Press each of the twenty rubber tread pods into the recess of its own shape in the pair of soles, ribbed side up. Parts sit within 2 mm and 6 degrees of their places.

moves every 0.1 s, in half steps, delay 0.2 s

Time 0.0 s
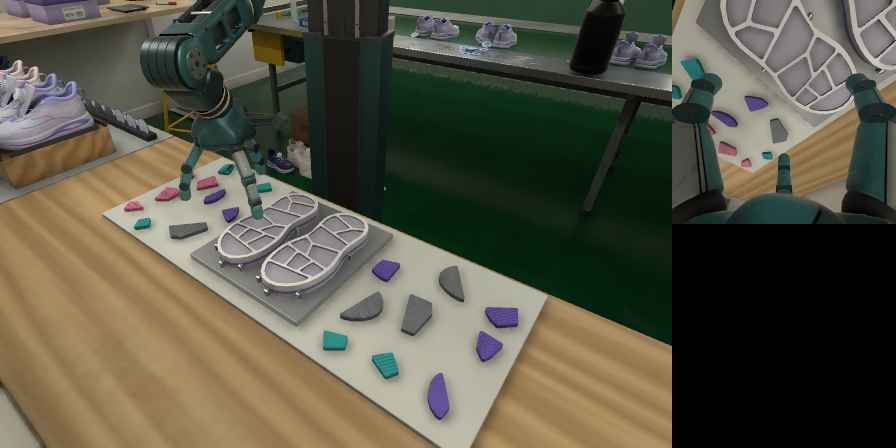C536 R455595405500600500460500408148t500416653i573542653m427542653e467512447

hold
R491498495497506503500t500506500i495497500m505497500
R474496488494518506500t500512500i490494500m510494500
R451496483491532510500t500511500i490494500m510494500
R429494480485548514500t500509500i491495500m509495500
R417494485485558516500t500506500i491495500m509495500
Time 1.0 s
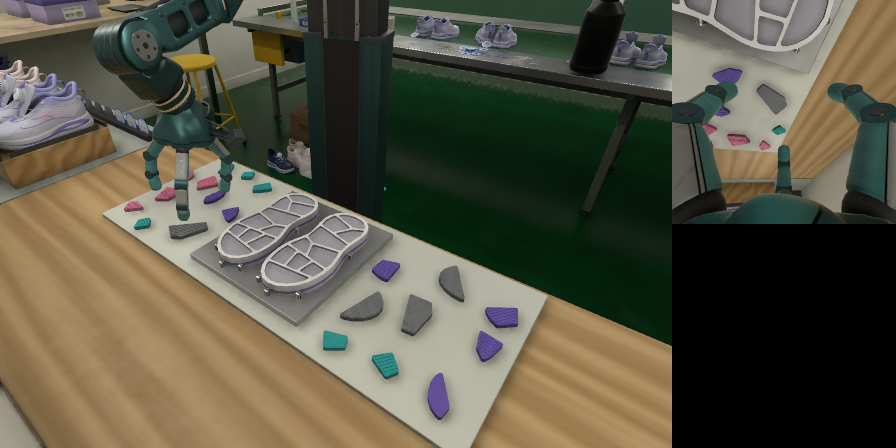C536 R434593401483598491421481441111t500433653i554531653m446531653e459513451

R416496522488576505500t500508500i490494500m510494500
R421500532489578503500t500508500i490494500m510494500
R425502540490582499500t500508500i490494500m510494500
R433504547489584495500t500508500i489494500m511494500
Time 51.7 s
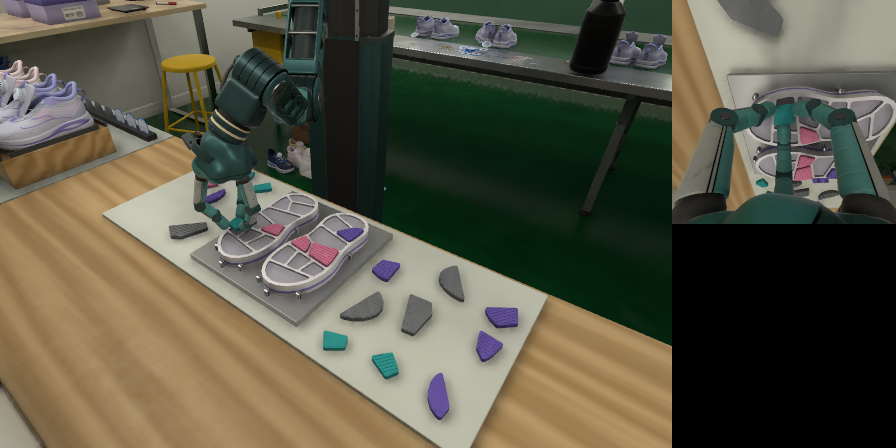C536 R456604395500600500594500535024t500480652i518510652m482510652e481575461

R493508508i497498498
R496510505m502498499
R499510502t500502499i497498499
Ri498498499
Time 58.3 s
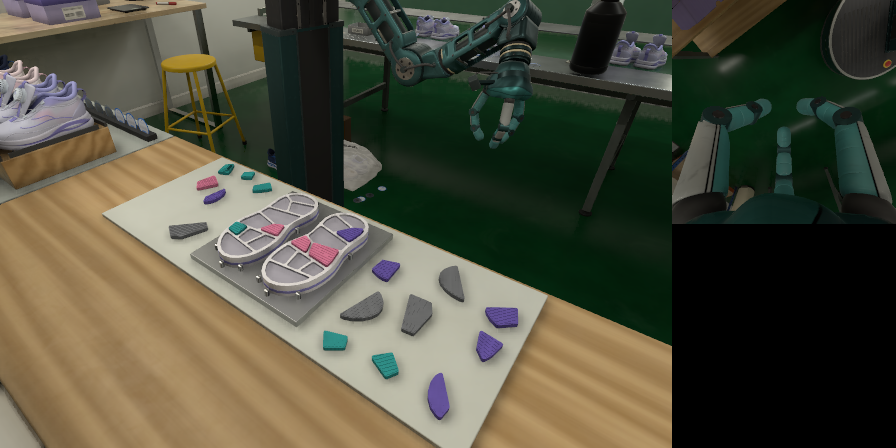C536 R588598466490599495512506599036t500474652i523513653m477513652e549574520

B485498563
R499500498 B486499557
B488499551
B489499545
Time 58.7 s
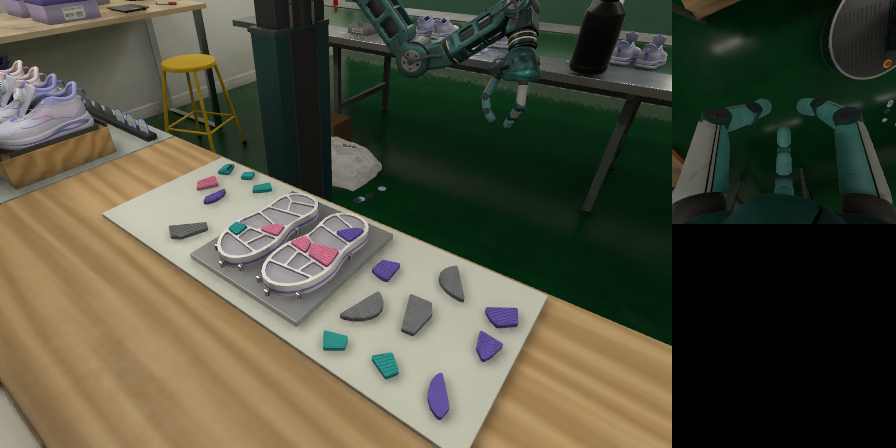C536 R602598492491599493491506599036t500474652i523513653m477513652e553574538

B491499540
B492499532
B495499525
R499502498 B496499517
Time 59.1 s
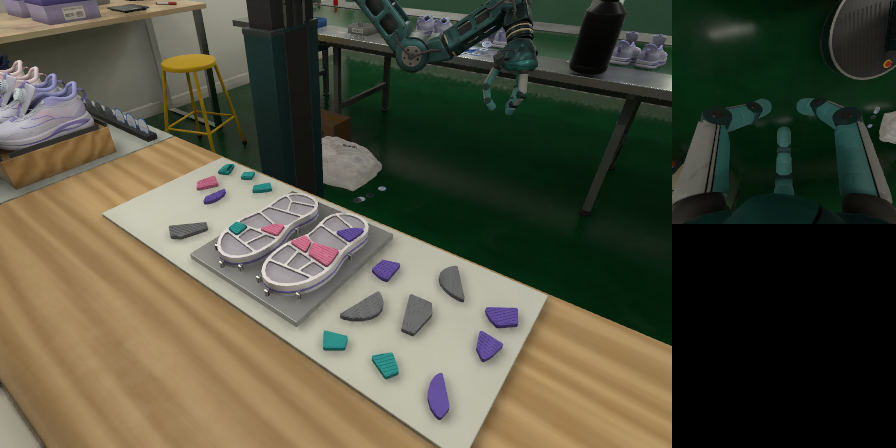C536 R608598511492599492478506597036t500474652i523513653m477513652e553574549

R499502496500502500500 B498499510
B501499502
B508499493
B516499482
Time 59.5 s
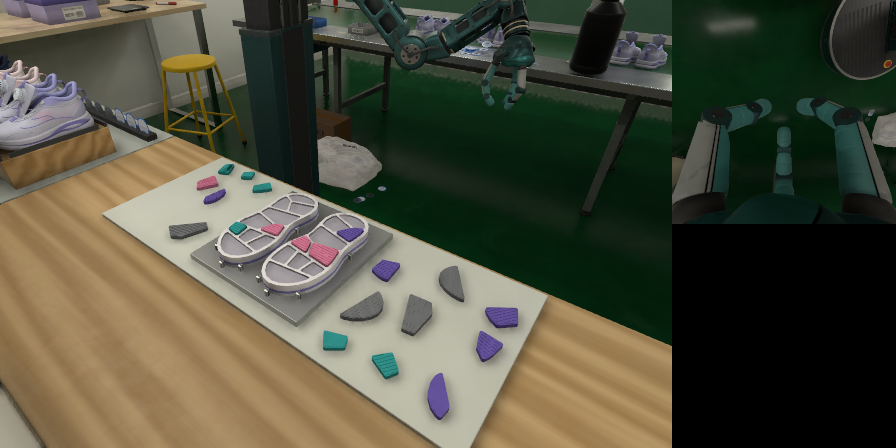C536 R609599519492599492473506596036t500474652i523513653m477513652e553574554

B526499472
R502502494 B535498464
B543498456
B549497447
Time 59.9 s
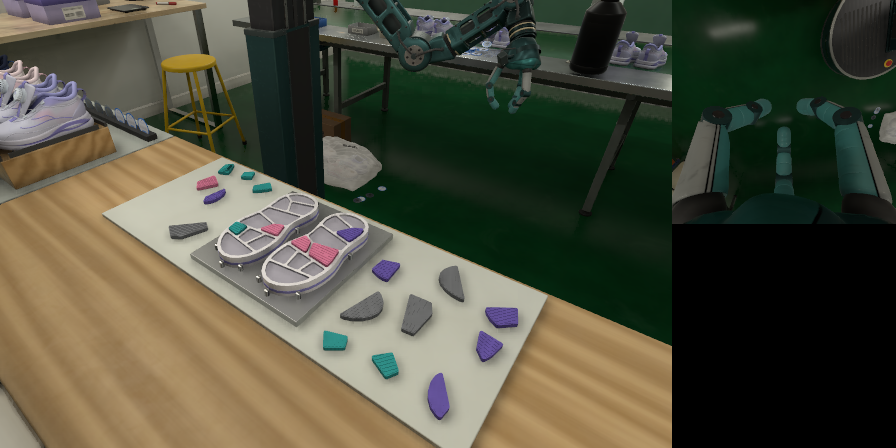C536 R610598508492599492480506598036t500474652i523513653m477513652e557574547

R501502498 B555497438
B560496431
B564496427
R499502496 B567495422
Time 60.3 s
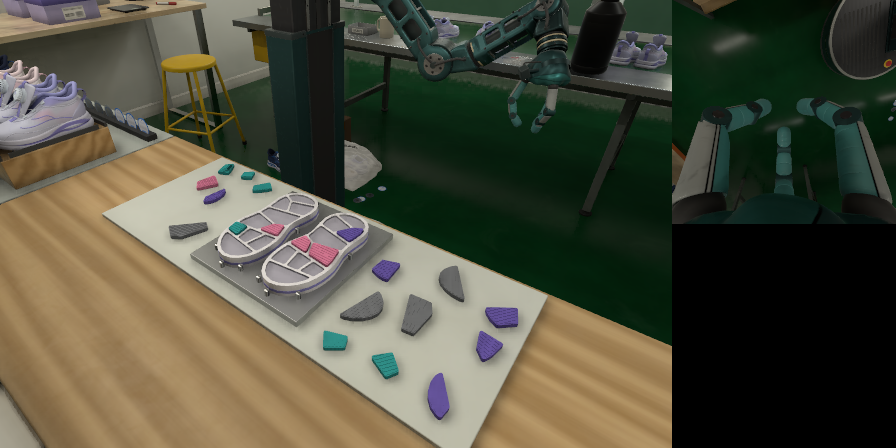C536 R614598477491599493496506600036t500474652i523513653m477513652e567574524

B569495420
B569495420
B567495422
B564496424
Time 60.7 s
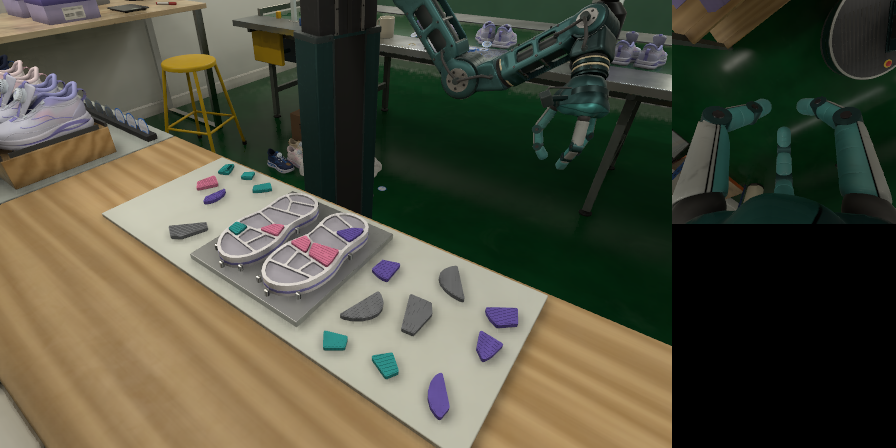C536 R610599433489599496519506598036t500474652i523513653m477513652e575574489

B560496429
R499498502500500500500 B556497435
B550497441
B543498450
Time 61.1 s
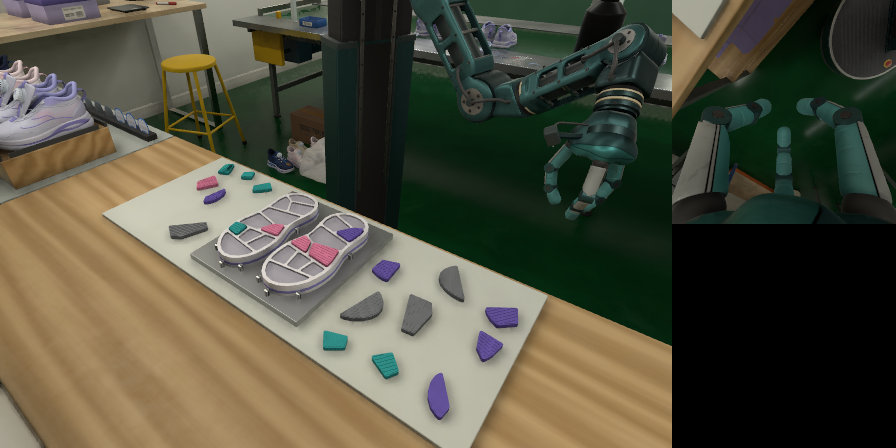C536 R597599391489599499540506592036t500474652i523513653m477513652e575574455

B535498459
B526499471
B517499482
R502496507 B508500492
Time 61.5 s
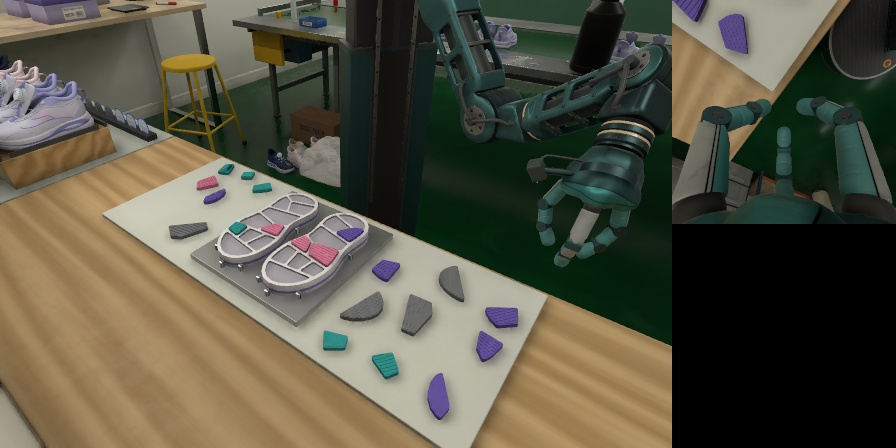C536 R582599365489599501554505584036t500474652i523513653m477513652e571574431

hold
R503498505
hold
hold
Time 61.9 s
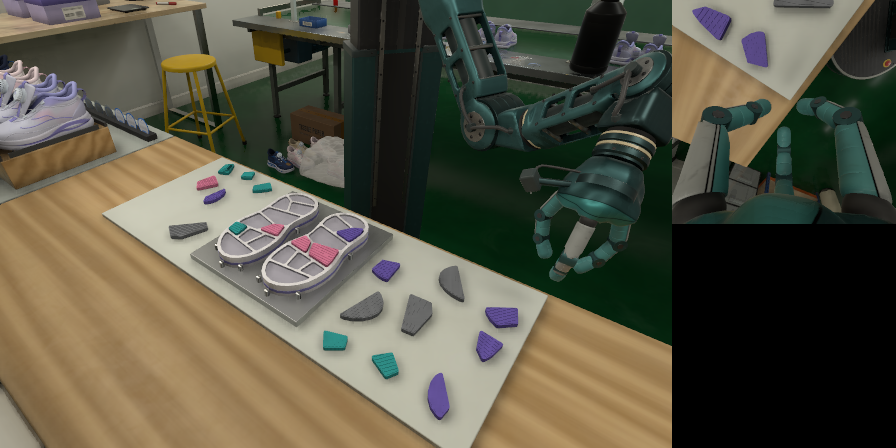C536 R579599360489599501556506582036t500474652i523513653m477513652e570574426

hold
hold
hold
hold
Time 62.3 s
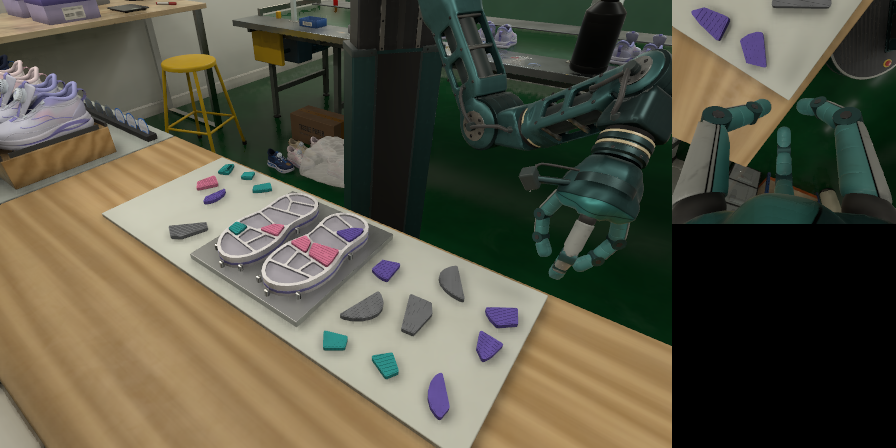C536 R579599360489599501557506582036t500474652i523513653m477513652e570574426

R483508486500500494500
R463516470500500487500
R436518449500500487500
R416510432499498489500
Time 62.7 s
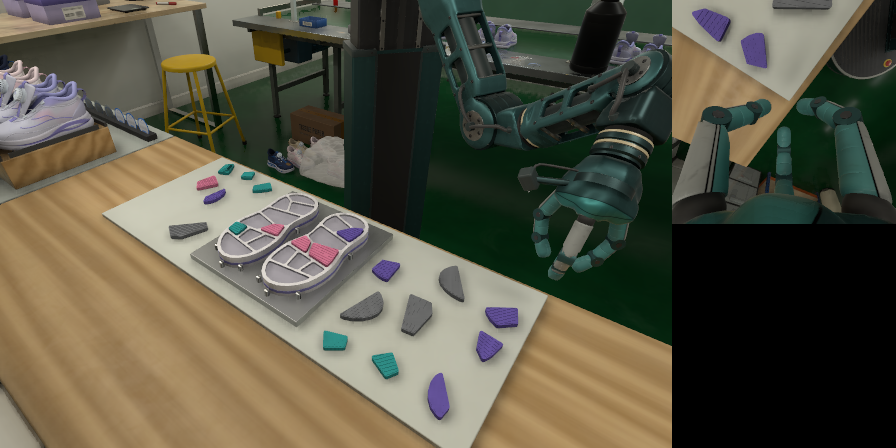C536 R578599359490600501557505582036t500474652i523513653m477513652e569574426

R404506423499496491500
R403504422498496493500
R404504423499494498500
R404502423498494499500
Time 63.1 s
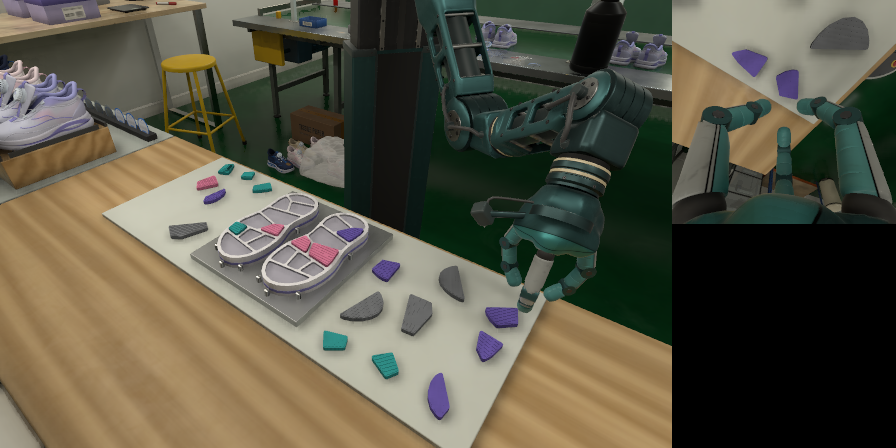C536 R562602346498600501556500583036t500474652i523513653m477513652e559571419

R406500423498492499500
R408502426498492499500
R416510432498492499500
R432520443498494501500
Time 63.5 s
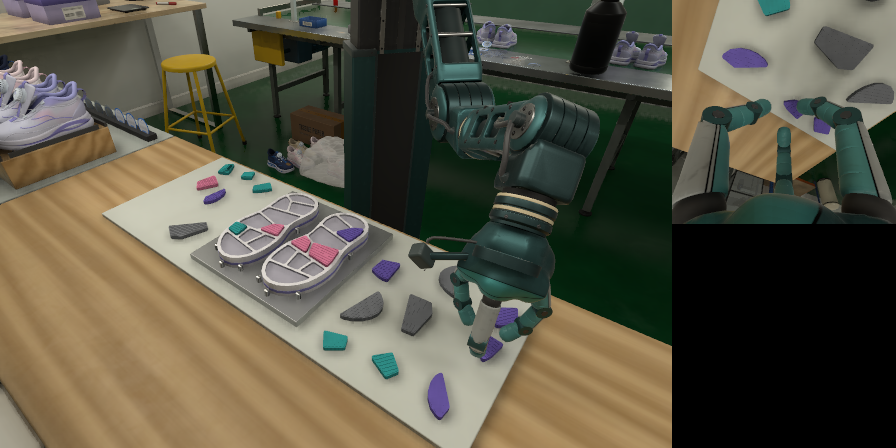C536 R542603331500600501552499585036t500474652i523513653m477513652e548562409

R460534467498496501500
R486540485
R501530498
R502510499
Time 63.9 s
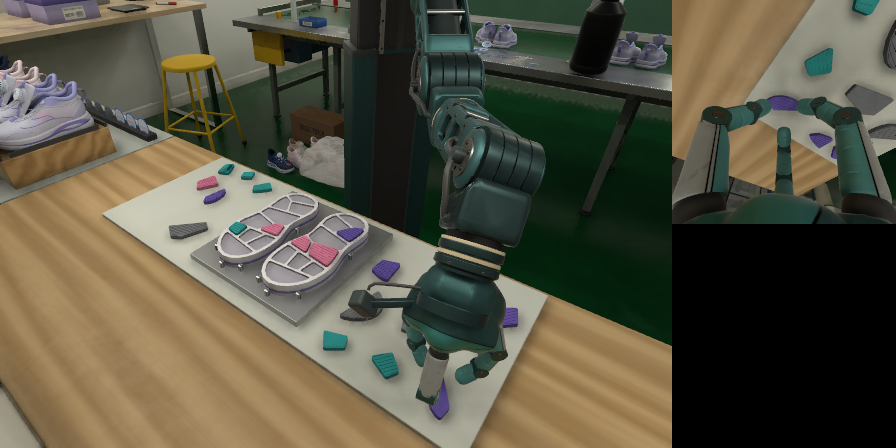C536 R528607319500600501549499587036t500474652i523513653m477513652e541549400

hold
hold
hold
hold
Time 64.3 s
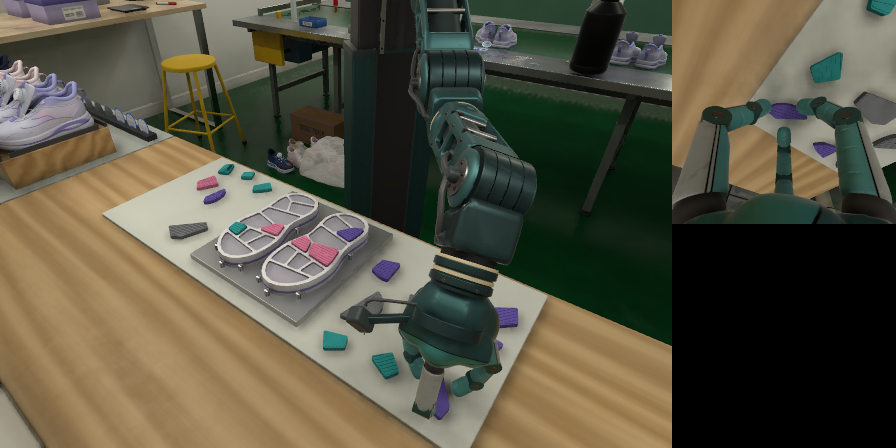C536 R528610319500600500548500587036t500474652i523513653m477513652e540549400

hold
R502500501
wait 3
R501512498500498500500
R501522496500496500500
R501522496
